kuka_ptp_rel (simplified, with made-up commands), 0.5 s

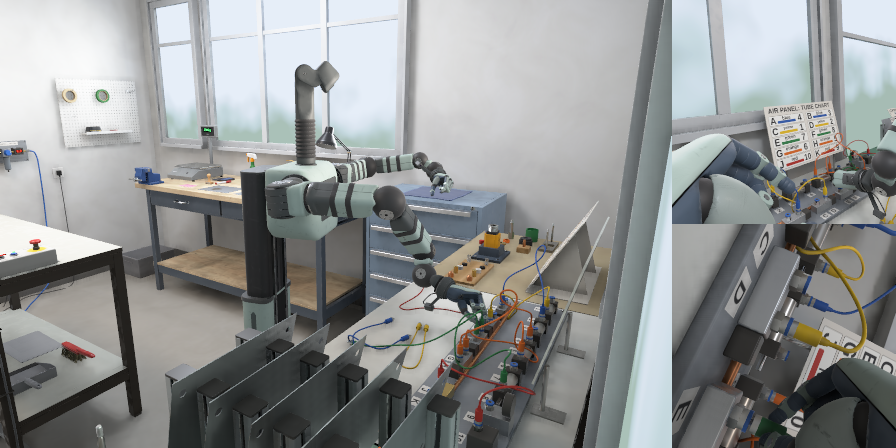R joints 96 1 37 82 66 57 -36, 619 -192 70, 44 -76 -47, 89 42 14, 0, tips 10 32 103, 13 51 105, 5 38 53, -8 36 47. L joints 88 87 101 90 40 -64 -69, 434 331 316, -20 -80 -56, -81 46 -37, 16, tips 13 -19 104, 13 -60 106, 5 -36 62, -8 -34 55. Torso joints 789. Base. Camera 624 -1388 632, -31 92 -25, 95 32 -1

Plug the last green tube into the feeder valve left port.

R: PTP_REL {A1 -0.24, A2 -0.01, A3 -0.31, A4 -0.12, A5 -0.38, A6 0.42, A7 0.21}
R: SET_thumb({thumb_x 0.2, thumb_y -3.2, thumb_z 1.2})
R: SET_index({index_x -1.4, index_y 3.6, index_z 2.4})
L: PTP_REL {A1 0.01, A2 -0.03, A3 0.01, A4 0.02, A5 0.00, A6 0.05, A7 0.04}
L: GRIP(16.3)
